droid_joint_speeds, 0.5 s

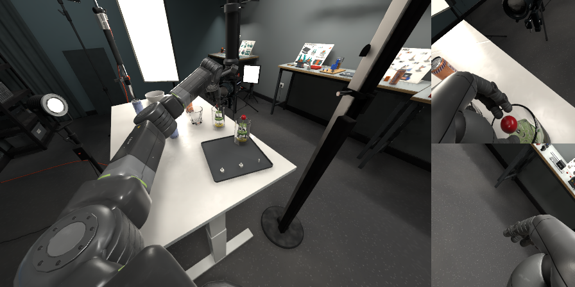R joints 29 110 10 107 108 -82 20, 356 -429 300, 0 0 -100, 100 0 0, 96, tips 15 -12 123, 21 106 124, 4 106 125, -13 107 122, -28 104 102. L joints 93 46 -64 49 48 -79 55, 659 522 146, 14 -10 -98, -59 -81 0, 30, tips 15 -24 125, 24 -69 126, 6 -69 126, -10 -41 65, -21 -39 59. Torso joints 261. Base. Head 39 36. Camera 93 56 462, 59 52 -62, 63 -77 -4

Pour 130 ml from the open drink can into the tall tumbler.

[0.00, 0.00, 0.00, 0.00, 0.00, 0.00, 0.00, 0.00, 0.000, 0.000, 0.000, 0.000, 0.000, 0.000, 0.000, 0.000, 0.000, 0.000, 0.000, 0.000, 0.000, 0.000, 0.000, -0.02, 0.33, 0.16, 0.35, 0.10, -0.05, 0.07, 0.32, 0.000, 0.033, 0.000, 0.000, -0.036, 0.000, 0.000, -0.037, 0.000, 0.000, 0.002, 0.001, 0.000, 0.000, 0.000, 0.000, 0.000, 0.000, 0.000, 0.00, 0.00]
